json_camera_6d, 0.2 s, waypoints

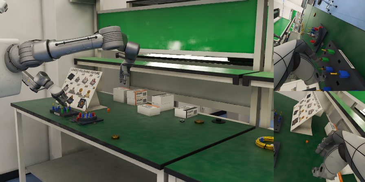R -83 -61 1895, -9 98 17, -22 -19 96, 40, tips 14 23 134, 26 79 135, 7 79 135, -11 43 71. L -488 90 2066, 42 80 43, -67 -4 74, 11, tips 15 -31 135, 17 -70 136, 7 -47 80, -11 -43 71. Base. Camera 515, 0 -98 -18
{"right": {"position": [-0.083, -0.061, 1.895], "rotation": [-0.971, -0.051, -0.235, -0.221, -0.191, 0.956], "gripper": 0.040, "thumb": [0.014, 0.023, 0.134], "index": [0.026, 0.079, 0.135], "middle": [0.007, 0.079, 0.135], "ring": [-0.011, 0.043, 0.071]}, "left": {"position": [-0.488, 0.090, 2.066], "rotation": [-0.609, 0.602, -0.517, -0.672, -0.044, 0.740], "gripper": 0.011, "thumb": [0.015, -0.031, 0.135], "index": [0.017, -0.070, 0.136], "middle": [0.007, -0.047, 0.080], "ring": [-0.011, -0.043, 0.071]}, "base": [0.000, 0.000, 0.000]}

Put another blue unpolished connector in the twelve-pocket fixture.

{"right": {"position": [-0.083, -0.061, 1.895], "rotation": [-0.971, -0.052, -0.235, -0.221, -0.191, 0.956], "gripper": 0.040, "thumb": [0.014, 0.022, 0.133], "index": [0.026, 0.079, 0.135], "middle": [0.007, 0.078, 0.135], "ring": [-0.011, 0.043, 0.071]}, "left": {"position": [-0.486, 0.098, 2.065], "rotation": [-0.608, 0.602, -0.517, -0.672, -0.044, 0.739], "gripper": 0.011, "thumb": [0.015, -0.032, 0.134], "index": [0.016, -0.070, 0.135], "middle": [0.007, -0.047, 0.080], "ring": [-0.011, -0.043, 0.071]}, "base": [0.000, 0.000, 0.000]}
